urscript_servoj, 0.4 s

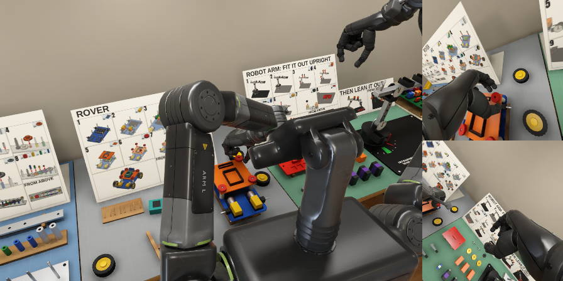R joints 141 56 -75 76 103 -105 4, 461 -351 409, 0 0 -100, 91 42 0, 17, tips 15 24 124, 15 69 126, 6 44 74, -10 40 66, -21 40 59. L joints 146 -10 -126 93 107 -73 123, 484 -49 105, 0 0 -100, -81 -59 0, 36, tips 15 -22 124, 24 -72 126, 7 -72 125, -10 -40 66, -21 -39 59. Torso joints 179. Base. Camera -156 249 758, 73 -23 -64, -30 -95 0
servoj([2.4572, 0.9793, -1.3164, 1.3249, 1.7980, -1.8305, 0.0720]) # right
rq_move(209) # right
set_thumb([0.015, 0.024, 0.124]) # right
set_index([0.015, 0.069, 0.126]) # right
set_middle([0.006, 0.044, 0.074]) # right
set_ring([-0.010, 0.040, 0.066]) # right
set_little([-0.021, 0.040, 0.059]) # right
servoj([2.5419, -0.1807, -2.1910, 1.6186, 1.8661, -1.2722, 2.1400]) # left
rq_move(160) # left
set_thumb([0.015, -0.022, 0.124]) # left
set_index([0.024, -0.072, 0.126]) # left
set_middle([0.007, -0.072, 0.125]) # left
set_ring([-0.010, -0.040, 0.066]) # left
set_little([-0.021, -0.039, 0.059]) # left
set_torso([0.179])
set_base([0.000, 0.000, 0.0000])

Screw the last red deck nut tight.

servoj([2.4592, 0.9787, -1.3155, 1.3246, 1.7987, -1.8321, 0.0729]) # right
rq_move(207) # right
set_thumb([0.016, 0.024, 0.125]) # right
set_index([0.015, 0.068, 0.125]) # right
set_little([-0.021, 0.039, 0.060]) # right
servoj([2.4114, -0.2031, -2.1058, 1.4591, 1.8990, -1.5461, 2.3349]) # left
set_middle([0.007, -0.073, 0.125]) # left
set_little([-0.021, -0.040, 0.060]) # left
set_base([0.000, 0.000, -0.0005])
